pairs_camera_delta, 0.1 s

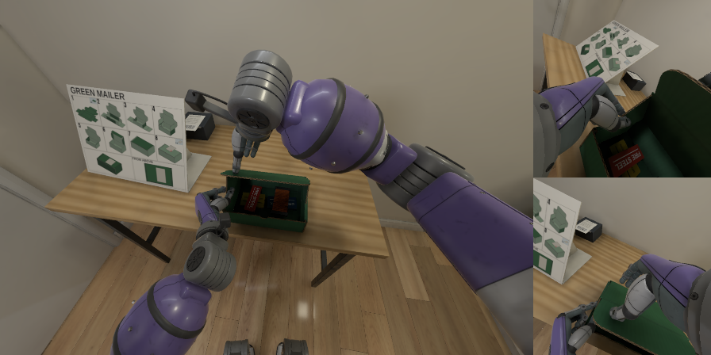R -64 -43 426, -28 69 67, 11 -67 73, 54, tips 16 13 124, 21 82 125, 4 82 125, -12 83 122. L -111 36 502, 41 -38 83, 90 34 -29, 0, tips 17 -37 125, 17 -50 125, 6 -45 63, -10 -43 55. Base. Head 0 50. Camera 1309, 0 -64 -76

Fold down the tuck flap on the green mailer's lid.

R: position x=-1 y=+9 z=-1 rotation rx=+0.7 ry=+0.5 rz=+0.2 grip=+3 thumb thumb_x=-1 thumb_y=-3 thumb_z=+0 index index_x=+0 index_y=+0 index_z=+0 ring ring_x=+0 ring_y=+0 ring_z=+0 | L: position x=-1 y=-1 z=+0 thumb thumb_x=-1 thumb_y=-16 thumb_z=-5 index index_x=+1 index_y=+11 index_z=-4 middle middle_x=+0 middle_y=+0 middle_z=+0 ring ring_x=+0 ring_y=+0 ring_z=+0 | base forward=+0 left=+0 turn_left=+0.0
